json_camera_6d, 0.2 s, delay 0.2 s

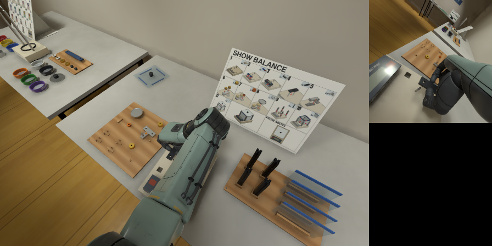R -39 106 652, 3 61 79, -84 -42 35, 8, tips 22 36 129, 24 73 130, 8 54 77, -13 51 69. Base. Camera 661, -3 -61 -79
{"arm": {"position": [-0.039, 0.106, 0.652], "rotation": [-0.542, 0.677, -0.498, -0.840, -0.416, 0.349], "gripper": 0.008, "thumb": [0.022, 0.036, 0.129], "index": [0.024, 0.073, 0.130], "middle": [0.008, 0.054, 0.077], "ring": [-0.013, 0.051, 0.069]}, "base": [0.000, 0.000, 0.000]}

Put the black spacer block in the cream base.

{"arm": {"position": [-0.028, 0.114, 0.660], "rotation": [-0.538, 0.678, -0.501, -0.842, -0.410, 0.350], "gripper": 0.000, "thumb": [0.022, 0.039, 0.128], "index": [0.025, 0.068, 0.128], "middle": [0.008, 0.054, 0.077], "ring": [-0.013, 0.051, 0.069]}, "base": [0.000, 0.000, 0.000]}
